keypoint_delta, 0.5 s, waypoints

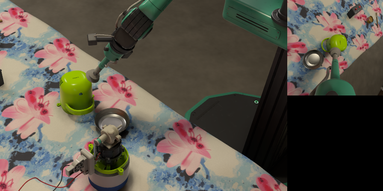R -105 832 969, -46 86 22, -32 -39 86, 40. Camera 976, 4 68 73, 100 -6 0

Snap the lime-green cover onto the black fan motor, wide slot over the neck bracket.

R514514483469484516490479519
